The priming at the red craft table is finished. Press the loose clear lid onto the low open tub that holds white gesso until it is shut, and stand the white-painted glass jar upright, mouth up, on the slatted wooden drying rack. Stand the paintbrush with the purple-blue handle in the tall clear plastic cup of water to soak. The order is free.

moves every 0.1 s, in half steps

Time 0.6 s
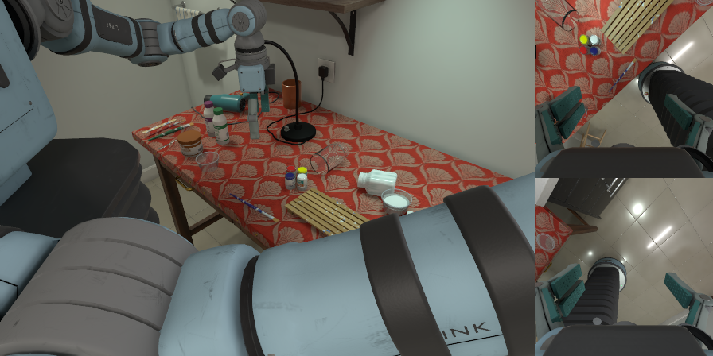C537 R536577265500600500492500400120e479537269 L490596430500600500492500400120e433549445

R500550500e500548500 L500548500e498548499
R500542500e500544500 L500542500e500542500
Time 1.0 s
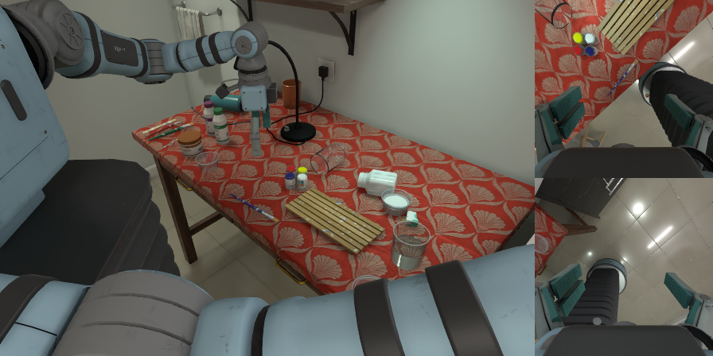C537 R536588265500600500492500400120e479547269 L490606430500600500492500400120e433559445

R498538499e500540500 L500538500e500540500
R500534500e500538500 L500534500e502538501
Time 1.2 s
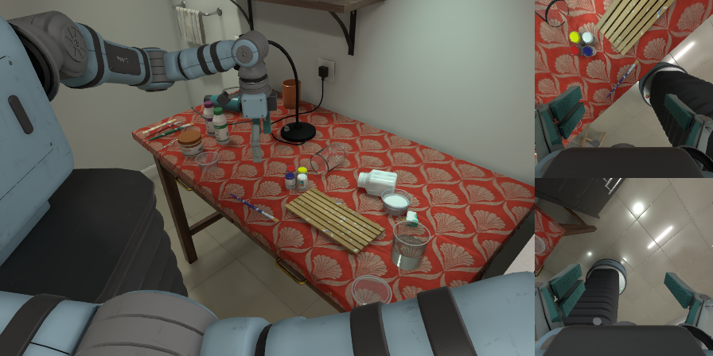C537 R536592265500600500492500400120e479552269 L490611430500600500492500400120e433564445

R500524500e503532500 L500524500e502530504
R500510500 L500510500
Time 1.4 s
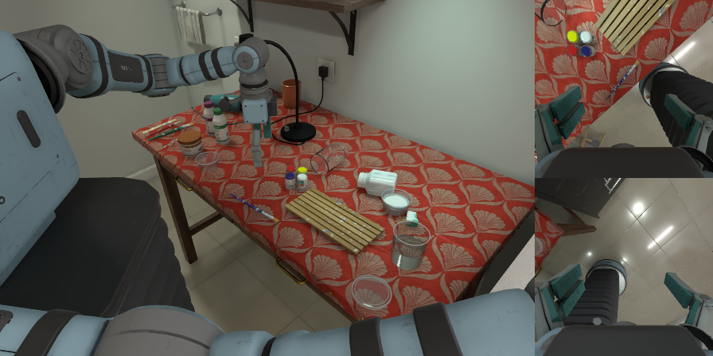C537 R536594265500600500492500400120e479556269 L490613430500600500492500400120e433567445

hold
hold
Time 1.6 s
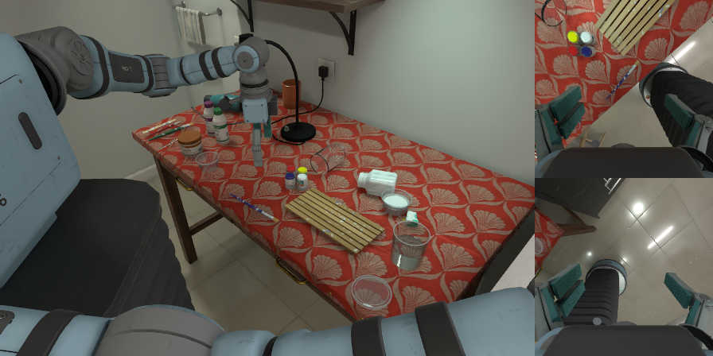C537 R536594265500600500492500400120e479555269 L490613430500600500492500400120e433567445

hold
hold
